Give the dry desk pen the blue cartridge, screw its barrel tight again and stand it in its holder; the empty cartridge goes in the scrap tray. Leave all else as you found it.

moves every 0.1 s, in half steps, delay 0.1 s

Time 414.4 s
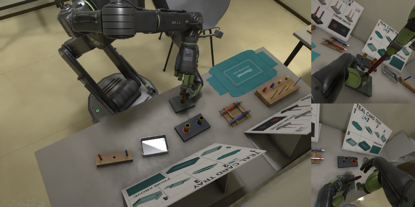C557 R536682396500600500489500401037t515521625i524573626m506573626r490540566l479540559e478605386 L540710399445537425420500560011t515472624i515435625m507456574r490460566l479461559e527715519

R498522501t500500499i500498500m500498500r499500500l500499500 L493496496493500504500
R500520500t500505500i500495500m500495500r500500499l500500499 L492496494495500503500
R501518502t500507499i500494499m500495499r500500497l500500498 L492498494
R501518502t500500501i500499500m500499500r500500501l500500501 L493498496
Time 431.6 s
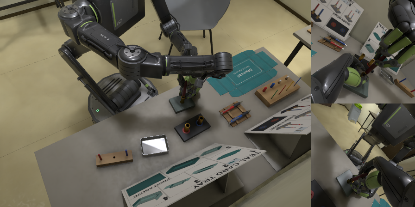C557 R537690397500600500423500564004t515536624i523557625m506554625r490543556l478542551e485639380 L538708397444531424420500559006t515468624i516438625m507456573r490460565l479460559e525716519

Rt500495500i500505500m500505500
Rt500489500i500512500m500516500r500500503l500498504
Rt500492500i500509500m500513500r500499504l500499503
Ri500505500m500508500r500498507l501498506
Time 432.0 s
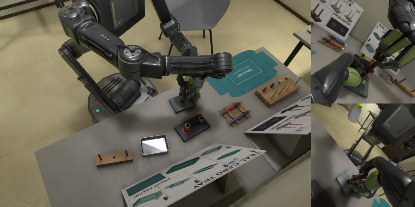C557 R537691396500600500423500564017t515530624i524563625m506561625r490543557l478541551e485639380 L538709397444531424420500559006t515468624i516438625m507456574r490460566l479461560e525716519

Rr500499504l501500503
Rr500501503l500500503
R498496501498502501500r500500502l500500502
R498496501498518501500r500500502e494494493
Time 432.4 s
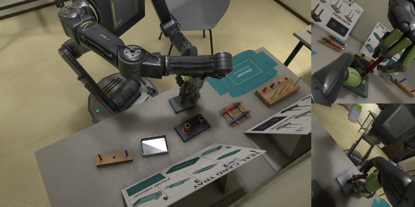C557 R537691397500600500423500564028t515525624i524568625m506569625r490541563l478540557e485639380 L538708397444531424420500559006t515468624i516438625m507456574r490460566l479461560e525716519

R498498501500536500500
R500498500499558498500r500499501l501500501
R498500501500574500500r500499501e451502455
R498498499502582499500l500499501 Le504500501
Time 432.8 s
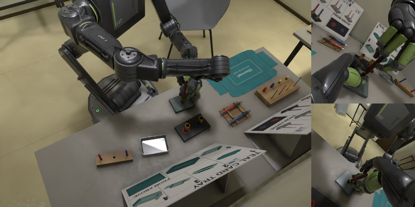C557 R537690397500600499443501582028t515525624i524568625m506569625r490541565l478540558e481639376 L538708397444531424420500559006t515468624i516438625m507456574r490460566l479461560e525716519

R498496501501582498500r500500501l500499501e431498450
R497498503500582500500
R499494502499584498500e427486460
R499500502501584498500
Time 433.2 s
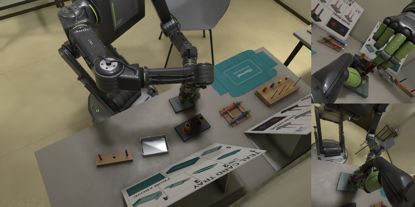C557 R537690396499600499501501600028t515525624i524568625m506569625r490540566l479539560e467639366 L538708397444531424420500559006t515468624i516438625m507456574r490460566l479461560e525716519

R500498500501582498500
R500496500500582500500e441468481
R501496502500582500500
R499496502499578498500
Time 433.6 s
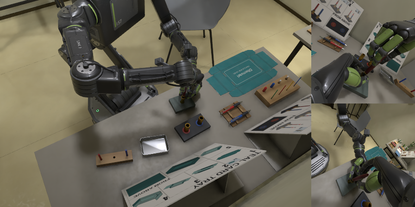C557 R537691396499600500560501580028t515525624i524568625m506569625r490540566l479539560e452634360 L538708397444531424420500559006t515468624i516438625m507456574r490460566l479461560e525716519

R499498502499572498500e477434508
R501496502502566499500
R499496502502560499500
R499498502500560500500e507458517
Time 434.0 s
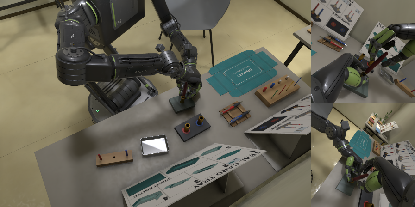C557 R537691396500600500593500536028t515525624i524568625m506569625r490540566l479539560e447621361 L538709397444531424420500559006t515468624i516438625m507456574r490460566l479461560e525716519

R499498502498564501500
R501496502500568500500
R502494501500572500500
R501498502500578500500
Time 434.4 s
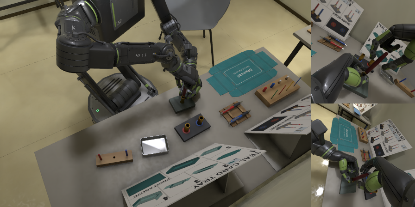C557 R536690396500600500599500489028t515525624i524568625m506569625r490540566l479539560e450614364 L538708397444531424420500559006t515468624i516438625m507456574r490460566l479461560e525716519

R501498502500582500500
R499500502500582500500
R499498504500584500500e569486541
R499498504498584501500
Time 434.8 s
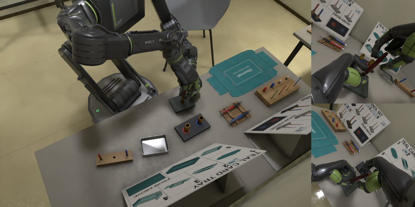C557 R537690396500600501576500435028t515525624i524568625m506569625r490540566l479539560e460612370 L538708397444531424420500559006t515468624i516438625m507456574r490460566l479461560e525716519

R501498502499584502500
R499500502501584502500e560506546
R498500501500582500500
R499498502500582500500
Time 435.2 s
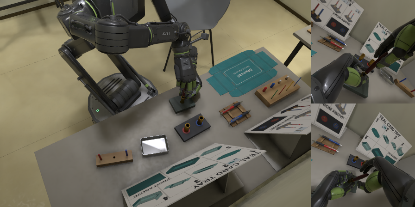C557 R537690396500600500522500402028t515525624i524568625m506569625r490540566l479539560e475611379 L538709397444531424420500559006t515468624i516438625m507456574r490460566l479461560e525716519

R499498502501582502500e545518536
R499498502501582502500
R499498502500574500500
R499498502500556500500
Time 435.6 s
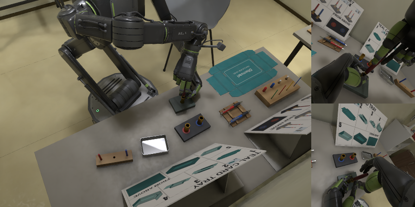C557 R537690396500600500459500409028t515525624i524568625m506569625r490540566l479539560e484615387 L538708397444531424420500559006t515468624i516438625m507456574r490460566l479461560e525716519

R496500501500536500500
R498498499500516500500
R498498501
hold
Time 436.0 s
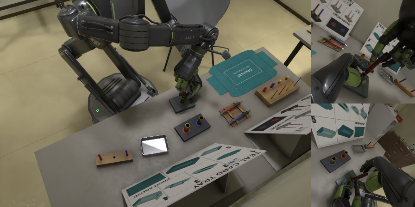C557 R537690396500600500434500425028t515525624i524568625m506569625r490540566l479539560e488619389 L538708397444531424420500559006t515468624i516438625m507456574r490460566l479461560e525716519

hold
Rt500505500i500496500m500495500 Lt500495500i500504500
hold
Ri500496500m500495500 Lt500495500i500505500
Rt500504500i500496500m500495500 Li501505500
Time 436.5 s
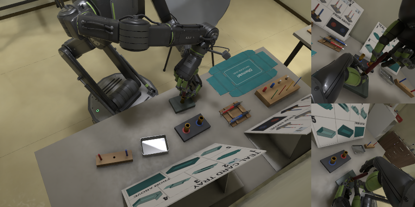C557 R537690397500600500434500424022t515528624i524565625m506565625r490540566l479539560e488619389 L538708397444531424420500559002t515465625i516441625m507456574r490460566l479461560e525716519

Rt500504500i500496500m500495500 Lt500497499i500503499
Ri500496500m500495500 Lt500492497i501507497m500500498r500499498l500500499
Rt500504500i500496500m500495500 Lt501487496i502510496m500500497r500500497l500500497
Rt500504500i500496500m500495500 Lt501487496i502511496m500500497r500500497l501500497
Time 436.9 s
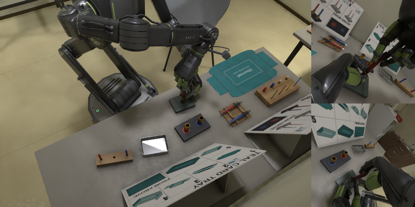C557 R537690397500600500435500424012t515533624i524561625m506559625r490540566l479539560e488619389 L538708397444531424420500559000t515465625i516443625m507456574r490460566l479461559e525716519

Rt500504500i500496500m500495500 Lm500500497r500500497
Rt500499500i500501500m500495500 Lm500500497r500500497l501499497
Rt501503499i499499499m500499499 Lm500500497r500500497
Rt501508497i499497499m500498498r500500498l500501498 Lm500500497r500500497l500500498
